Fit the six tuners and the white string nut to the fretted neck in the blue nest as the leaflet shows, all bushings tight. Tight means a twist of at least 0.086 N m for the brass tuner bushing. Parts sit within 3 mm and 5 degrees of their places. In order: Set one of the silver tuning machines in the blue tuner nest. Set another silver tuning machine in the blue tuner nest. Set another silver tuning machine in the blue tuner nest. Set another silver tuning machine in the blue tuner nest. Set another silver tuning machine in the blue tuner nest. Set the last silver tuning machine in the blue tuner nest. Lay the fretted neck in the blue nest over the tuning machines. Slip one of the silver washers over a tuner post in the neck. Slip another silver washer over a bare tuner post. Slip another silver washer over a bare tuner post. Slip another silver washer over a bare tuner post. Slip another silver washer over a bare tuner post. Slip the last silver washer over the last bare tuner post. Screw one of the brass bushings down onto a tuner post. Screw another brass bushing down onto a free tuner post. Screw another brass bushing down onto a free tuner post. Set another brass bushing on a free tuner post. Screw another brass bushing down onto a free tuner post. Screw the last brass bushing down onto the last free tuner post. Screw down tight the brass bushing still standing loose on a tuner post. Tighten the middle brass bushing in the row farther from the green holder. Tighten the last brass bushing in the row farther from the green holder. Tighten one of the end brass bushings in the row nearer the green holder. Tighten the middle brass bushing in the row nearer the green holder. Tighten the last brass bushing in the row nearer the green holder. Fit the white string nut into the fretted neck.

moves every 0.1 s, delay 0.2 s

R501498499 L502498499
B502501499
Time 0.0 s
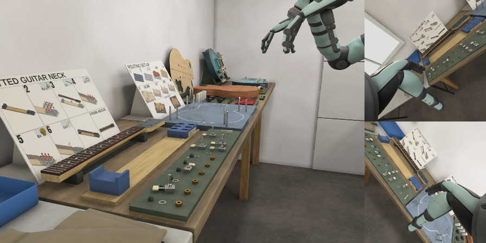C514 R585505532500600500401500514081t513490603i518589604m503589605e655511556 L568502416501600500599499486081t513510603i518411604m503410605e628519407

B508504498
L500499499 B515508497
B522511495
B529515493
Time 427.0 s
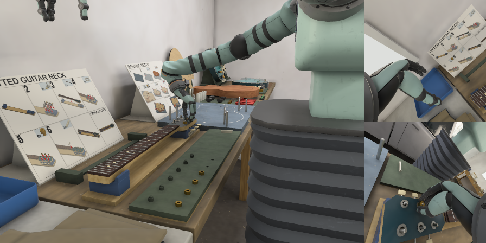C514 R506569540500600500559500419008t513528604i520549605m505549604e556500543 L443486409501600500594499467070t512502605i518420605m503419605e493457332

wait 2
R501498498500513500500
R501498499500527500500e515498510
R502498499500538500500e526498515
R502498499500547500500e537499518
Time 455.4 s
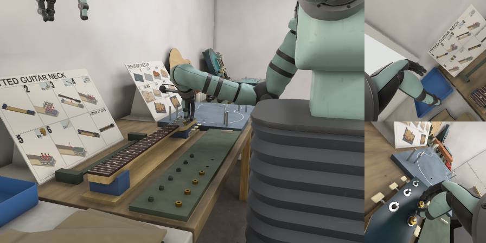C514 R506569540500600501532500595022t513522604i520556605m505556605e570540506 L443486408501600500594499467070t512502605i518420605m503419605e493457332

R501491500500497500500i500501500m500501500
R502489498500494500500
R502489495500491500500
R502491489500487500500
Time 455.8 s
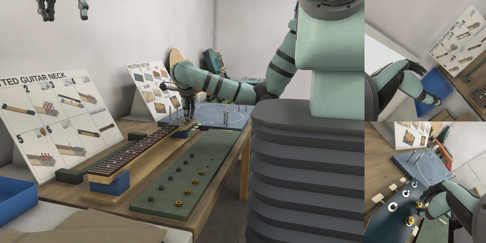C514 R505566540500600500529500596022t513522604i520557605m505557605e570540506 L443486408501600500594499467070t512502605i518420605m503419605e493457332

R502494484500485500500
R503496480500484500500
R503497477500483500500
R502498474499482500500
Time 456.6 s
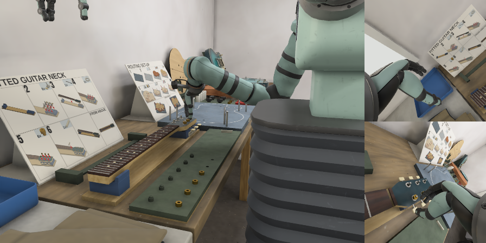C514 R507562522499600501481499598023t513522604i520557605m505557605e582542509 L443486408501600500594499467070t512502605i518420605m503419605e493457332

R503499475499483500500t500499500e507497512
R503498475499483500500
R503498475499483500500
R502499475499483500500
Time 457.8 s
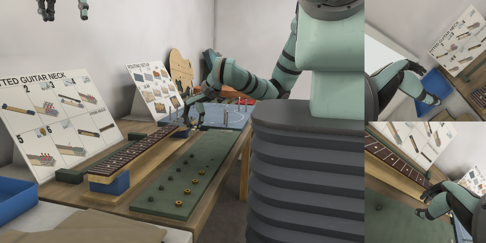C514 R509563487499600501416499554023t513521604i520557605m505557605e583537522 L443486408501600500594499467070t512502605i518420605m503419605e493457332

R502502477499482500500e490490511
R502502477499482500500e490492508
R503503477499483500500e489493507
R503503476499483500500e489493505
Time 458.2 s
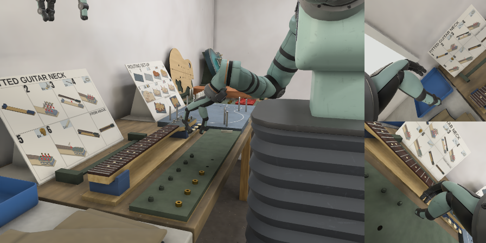C514 R510564476499600500404499530023t513521604i520557605m505557605e579534526 L443486408501600500594499467070t512502605i518420605m503419605e493457332

R502502476500482500500e488493503
R502503476500483500500e487493503
R503503477499483500500e487494502
R502503477499482500500e487494501
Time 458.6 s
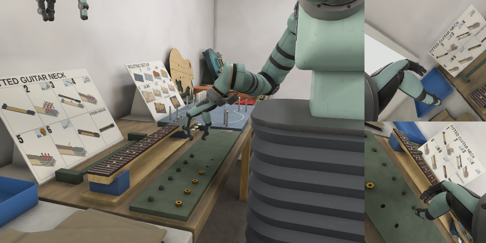C514 R510566466500600501400499503023t513521604i520557605m505557605e574531527 L443486408501600500594499467070t512502605i518420605m503419605e493457332

R502503477499482500500e485494500
R502502476499483500500e484494499
R502503476499483500500
R502503476499483500500
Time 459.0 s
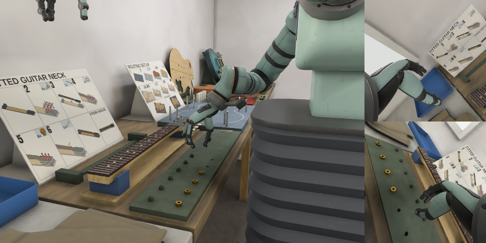C514 R511568455499600500403499476023t513521604i520557605m505557605e568529526 L443487408501600500594499467070t512502605i518420605m503419605e493457332

R502503477500483500500
R503503479500484500500
R503505481499485500500
R502507486499488500500
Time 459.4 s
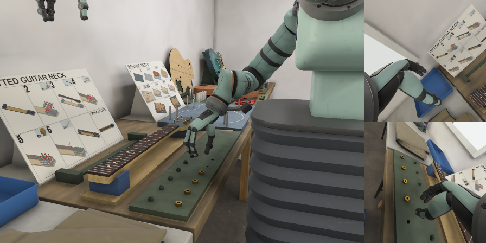C514 R512571444500600500412500452023t513521604i520557605m505557605e561527524 L443486408501600500594499467070t512502605i518420605m503419605e493457332

R502509492499491500500
R501509497500493500500
R501509499500495500500
R501506500499497500500
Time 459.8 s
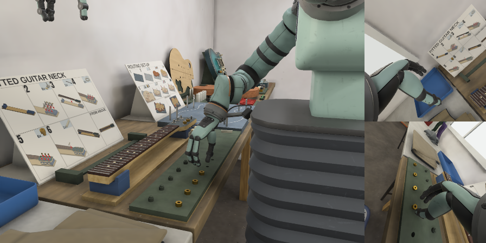C514 R512575438500600500423500436023t513521604i520557605m505557605e558525523 L443486408501600500594499467070t512502605i518420605m503419605e493457332

R502503501
R502501501
hold
hold
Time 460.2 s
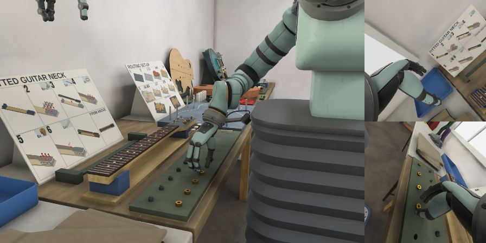C514 R513578438500600499425499434023t513521604i520557605m505557605e558525523 L443486408501600500594499467070t512502605i518420605m503419605e493457332

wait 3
R501499501
hold
hold
Rt500502500i500498500m500498500
R501500501t500504499i499499500m500498499
R501502501t500502500i500499500m500499500
R501503500t500503500i500499500m500498500
R501503500t500499500m500500501
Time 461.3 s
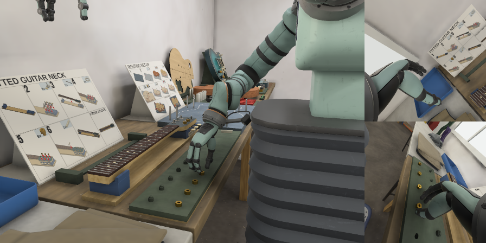C514 R513578439500600499425499434020t513524604i520556605m505556605e558525523 L443486408501600500594499467070t512502605i518420605m503419605e493457332

R501503501t500502500m500498500
R501502500t500499500m500501500
R501501500
hold
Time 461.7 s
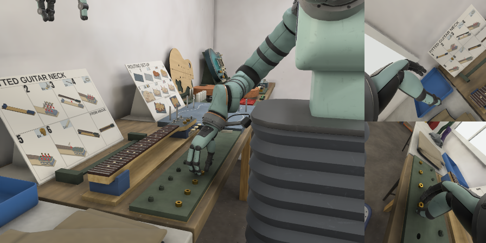C514 R512580438500600499424499434018t513524604i520555605m505555605e559526522 L443486408501600500594499467070t512502605i518420605m503419605e493457332

hold
Rt500501500i500498500m500498500
Rt500503500i500496500m500495500
hold
Rt500503500i500496500m500495500
Rt500503500i500496500m500501500
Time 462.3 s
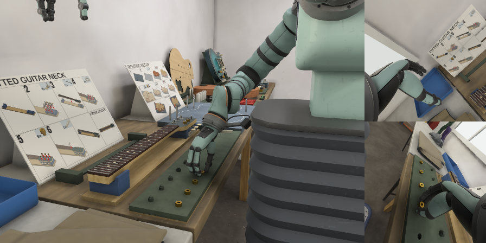C514 R512580438500600499424499434015t513525604i520553605m505553605e559526522 L443486408501600500594499467070t512502605i518420605m503419605e493457332

Ri500496500
Rt500503500i500495500
Rt500504500i500495500
Rt499500500i500499500m500499500
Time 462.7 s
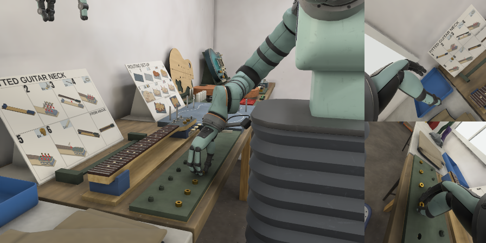C514 R512580438500600499424499434010t513528604i520548605m505552605e559526522 L443486408501600500594499467070t512502605i518420605m503419605e493457332

R501498501t500504499i499499499m500497499
R501497501t501508497i499497498m500495498
R501495500t501507498m500497499
R501494500m500497499
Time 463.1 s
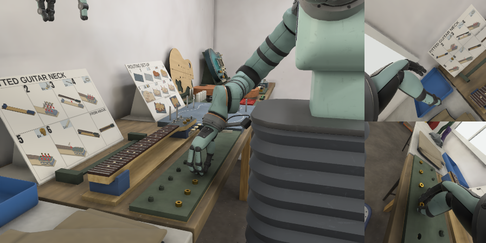C514 R512580439500600499424499434008t513529604i520547605m505551605e559526522 L443486408501600500594499467070t512502605i518420605m503419605e493457332

R501494501
R501493501
R501491500
R502490500
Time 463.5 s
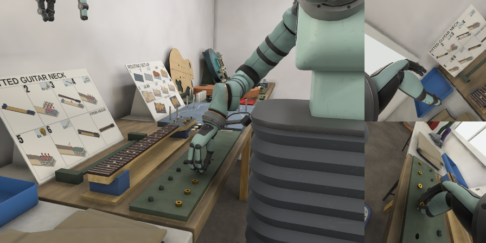C514 R512578439500600499425499434007t513530604i520547605m505551605e558525523 L443486408501600500594499467070t512502605i518420605m503419605e493457332

R502491500e494494502
R501493500i499497499e494495502
R501495501t501506498e498498501
R501497501t501507498m500496499
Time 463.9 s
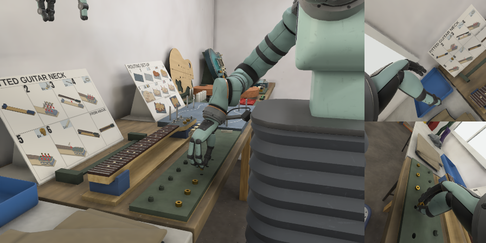C514 R513575438500600499424499434007t513530604i520547605m505551605e556524524 L443486408501600500594499467070t512502605i518420605m503419605e493457332

hold
Ri499496499
Rt500507498
hold
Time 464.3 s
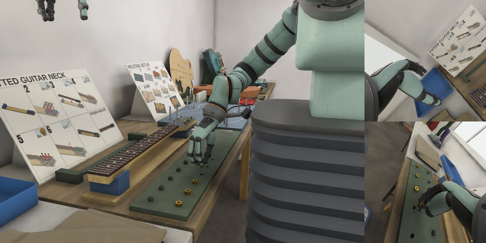C514 R513574438500600499425499434006t513530604i520547605m505550605e556524524 L443486408501600500594499467070t512502605i518420605m503419605e493457332

R501498503500499500500
R501497506500498500500t500508498
R501496511500496500500
R501495516500494500500
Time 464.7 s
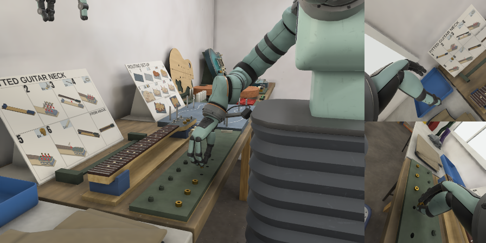C514 R512574439500600499425499434006t513530604i520547605m505550605e556522525 L443486408501600500594499467070t512502605i518420605m503419605e493457332

R500493523500492500500
R500492528500491500500
R500491532500489500500
R500491534500488500500
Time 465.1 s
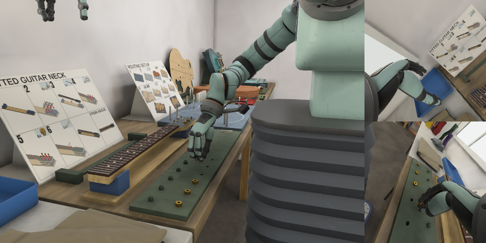C514 R512572448500600499432499426006t513530604i520547605m505551605e556514534 L443486408501600500594499467070t512502605i518420605m503419605e493457332

R500491536500488500500
R500490536500487499500
R500490536500487499500
R500490537500488500500
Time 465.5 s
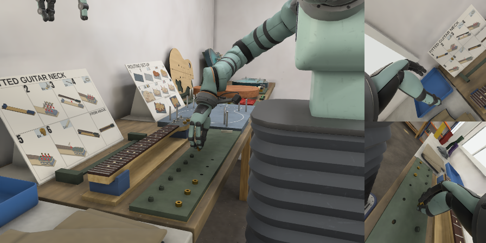C514 R512568463500600499447499415006t513530604i520546605m505551605e557498545 L443486408501600500594499467070t512502605i518420605m503419605e493457332

R499490537500488500500
R499491537501487499500
R499492537501487499500
R500492536500487499500
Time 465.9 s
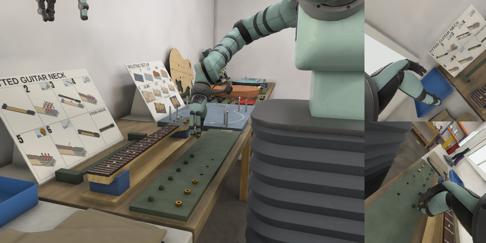C514 R511564479500600499464499407006t513530604i520546605m505551605e559482551 L443486408501600500594499467070t512502605i518420605m503419605e493457332

R500493536500487500500m500495498
R499495536500487500500
R499496536500487500500
R500497536500487500500
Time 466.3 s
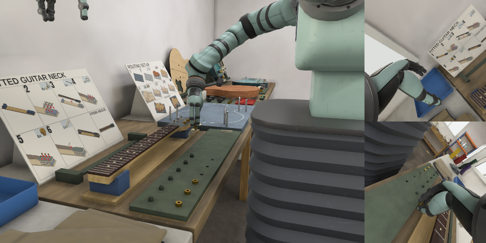C514 R511561496500600500483500401006t513530604i520546605m506551605e566482555 L443486408501600500594499467070t512502605i518420605m503419605e493457332

R500498537500487499500
R500499537501487499500
R499499537501487500500
R500500537501487500500
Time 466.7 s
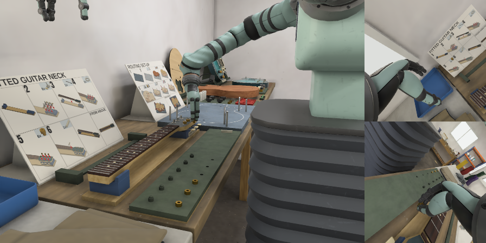C514 R510561512500600499504499400005t513530604i520546605m506550605e568483555 L443486409501600500594499467070t512502605i518420605m503419605e493457332

R500500537501487500500e491501496
R500500536501487500500e488501495
R499500535501488500500e488505494
R499500533501488500500e489511493
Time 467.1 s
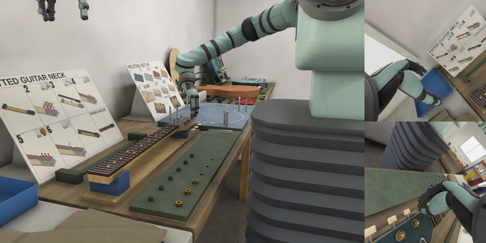C514 R510561529500600499524499403005t513530604i520546605m506550605e566484554 L443486409501600500594499467070t512502605i518420605m503419605e493457332

R500500529502489500500e489513492
R500501525502490499500e488512491
R500501518502492499500e488510491
R500502512502494500500e491509493
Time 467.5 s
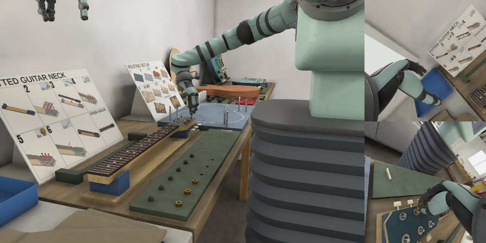C514 R509561543500600498540499408005t513530604i520546605m506550605e561488551 L443486409501600500594499467070t512502605i518420605m503419605e493457332

R500501507501496500500e494506494
R501502502501498500500i500498499e495506496
R501500501501499500500
R502499501501499500500
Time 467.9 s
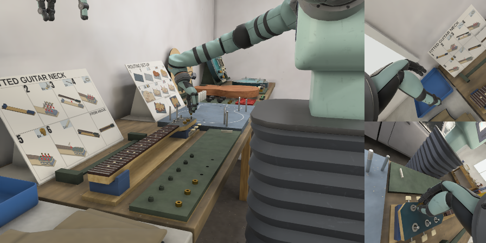C514 R509563549500600499548499412005t513530604i520546605m506550605e559491549 L443487409501600500594499467070t512502605i518420605m503419605e493457332

hold
hold
hold
hold
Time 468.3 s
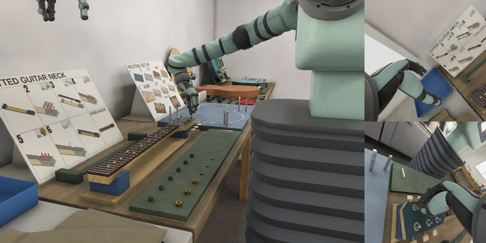C514 R509563549500600500549500413005t513530604i520546605m506550605e559491549 L443486409501600500594499467070t512502605i518420605m503419605e493457332

hold
R501498498
hold
hold
R501499499
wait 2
Rm499495497
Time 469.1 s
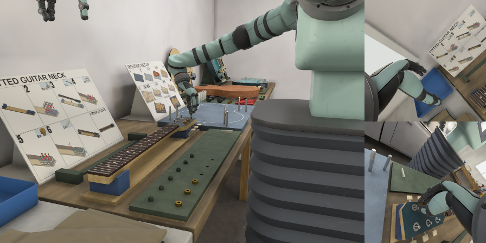C514 R509563549500600500549500413005t513530604i520546605m506550605e559491549 L443486409501600500594499467070t512502605i518420605m503419605e493457332

hold
R501499499
R501500500
R501502500
R501503499
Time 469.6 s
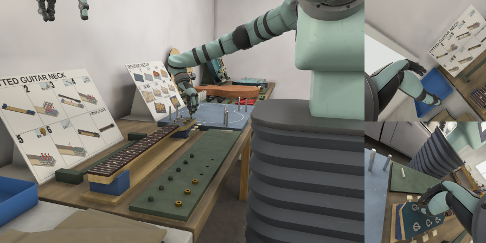C514 R509563549500600500549500413005t513530604i520546605m505550604e559492549 L443486409501600500594499467070t512502605i518420605m503419605e493457332

R502504499
R502505499
R502505500
R502504500
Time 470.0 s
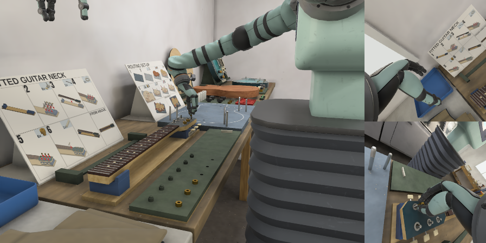C514 R509565549500600500549500413005t513530604i520546605m505550604e558493548 L443486408501600500594499467070t512502605i518420605m503419605e493457332

R501505499
R500505499
R500504499
R500504498
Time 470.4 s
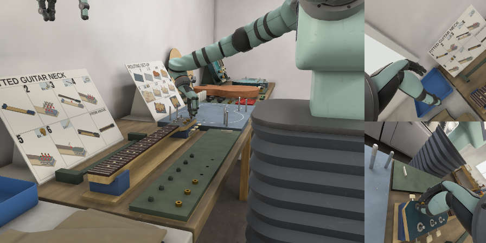C514 R509567549500600500549500413005t514530604i520546605m505549604e558494547 L443486409501600500594499467070t512502605i518420605m503419605e493457332

Rt499508497i499499500m500497500e499507496
R500502499
hold
Ri499497499m500496499
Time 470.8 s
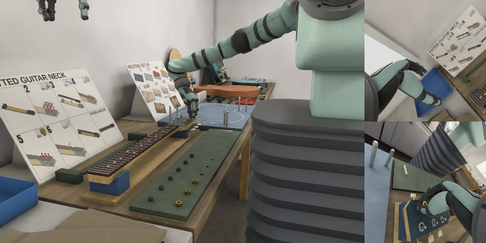C514 R509569549500600500549500413003t514532603i520546605m505549604e558496546 L443486409501600500594499467070t512502605i518420605m503419605e493457332

Ri500496499
hold
hold
Rt499504499i499498500m500498499
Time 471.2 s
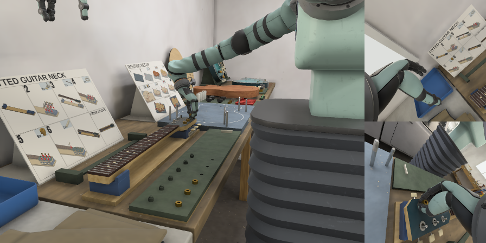C514 R509569549500600500549500413001t514533603i520545605m505547604e558496546 L443486409501600500594499467070t512502605i518420605m503419605e493457332

Rt500502500i499500500m500499500
Rt500499500i500501500m500501500
Ri500502500m500502500
Rt500498500i500502500m500503500
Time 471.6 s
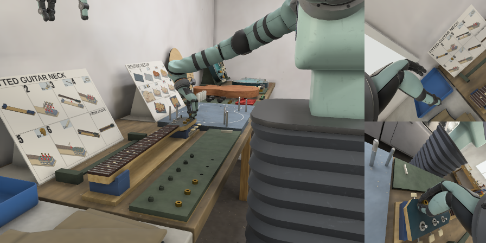C514 R509569549500600500549500413002t514532604i520546605m505547605e558496546 L443486409501600500594499467070t512502605i518420605m503419605e493457332

Rt500498500i500503500m500503500
Rt500494500i500507500m500506500
Rt499492500i500508500m500506500
Ri500507500m500505501
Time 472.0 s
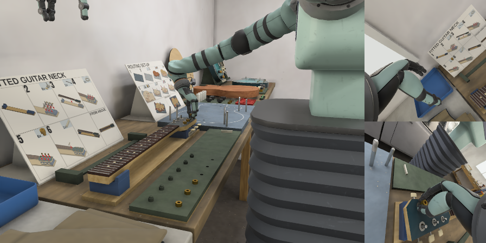C514 R509569549500600500549500413008t514529604i520548605m505551604e558496546 L443486409501600500594499467070t512502605i518420605m503419605e493457332

Rt499497501
Rt500499501
hold
hold
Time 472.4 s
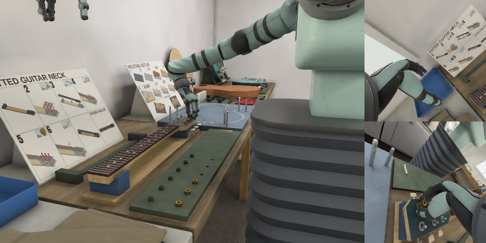C514 R509569549500600500549500413021t513522605i520556605m505556605e558496546 L443486409501600500594499467070t512502605i518420605m503419605e493457332

R502498499
R502497499
R501496500
R501495500
R502494500
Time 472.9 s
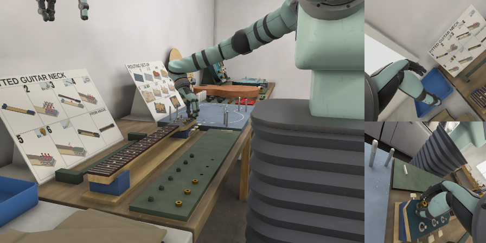C514 R509568549500600500549500413021t513522605i520556605m505556605e558496546 L443486409501600500594499467070t512502605i518420605m503419605e493457332

R502494500
hold
R501497499
hold
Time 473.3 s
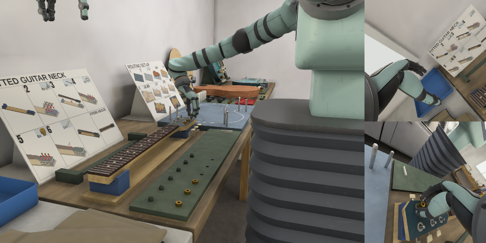C514 R509566549500600500549500413021t513522605i520556605m505556605e559495547 L443486409501600500594499467070t512502605i518420605m503419605e493457332

hold
Rt500504500i500497500m500497500
Rt500506500i500495500m500495500
Rt500506500i500495500m500495500
Rt500506500i500495500m500495500
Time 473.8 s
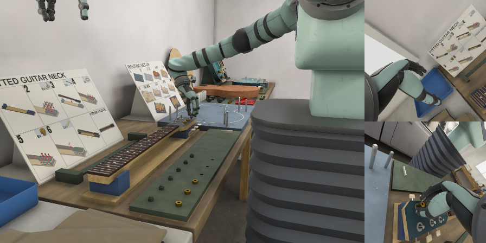C514 R509566549500600500549500413016t513525605i520554605m505554605e559495547 L443486409501600500594499467070t512502605i518420605m503419605e493457332

Rt500505500i500495500m500495500
Rt500502500i500495500m500494500
Rt500500499i500494500m500500499
Rt500505498i499498499m500498498
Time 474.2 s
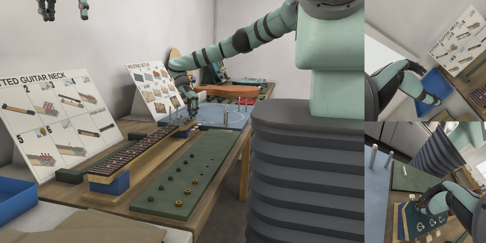C514 R509566549500600500549500413008t513528605i520549606m505550606e559495547 L443486409501600500594499467070t512502605i518420605m503419605e493457332

Rt500511497i499498499m500497498
Rt501513496m500495498
Rt501510498
Rt500508498i499497499
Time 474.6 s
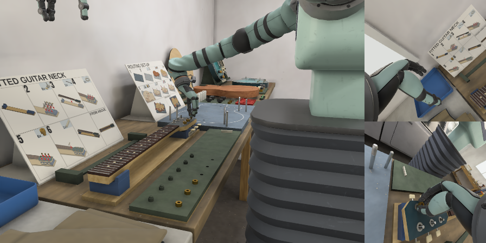C514 R509566549500600500549500413007t513530605i520548606m505550606e559495547 L443486409501600500594499467070t512502605i518420605m503419605e493457332

R501497499
hold
hold
hold
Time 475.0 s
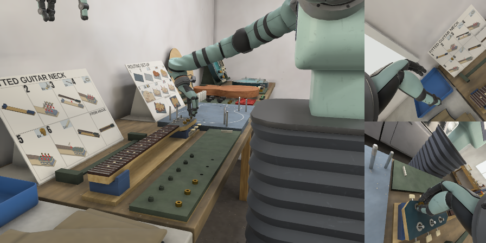C514 R509566549500600500549500413007t513530605i520548606m505550605e559494547 L443486409501600500594499467070t512502605i518420605m503419605e493457332

R501498499500504500500
R501497499500509500500
R501498499500513500500
R502498499500517500500
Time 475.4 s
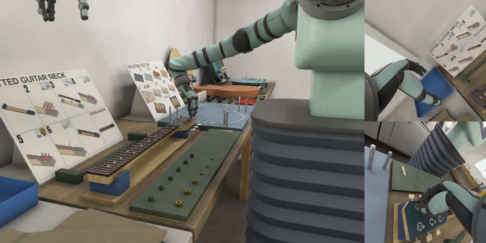C514 R509566549500600500543500410007t513530605i520548606m505550605e560494548 L443486409501600500594499467070t512502605i518420605m503419605e493457332

R502498499500518500500
R501498499499517500500
R501498499499515501500
R501499500500511501500
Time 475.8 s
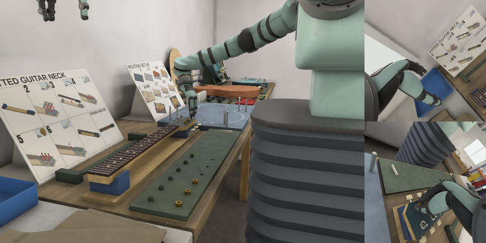C514 R509566549501600500518499402007t513530605i520548606m505550605e566494551 L443486409501600500594499467070t512502605i518420605m503419605e493457332

R501499499500506500500
hold
hold
hold
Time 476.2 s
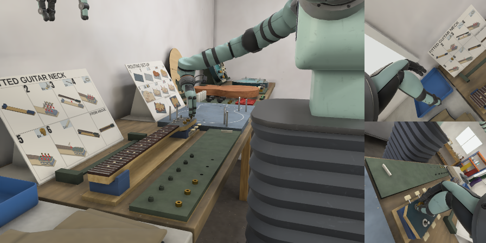C514 R509566549501600499507499400007t513530605i520548606m505550605e568494552 L443486409501600500594499467070t512502605i518420605m503419605e493457332

R501498500499500500500
R501498500499500499500
R500498499498500498500
R500498500498500498500e492506495
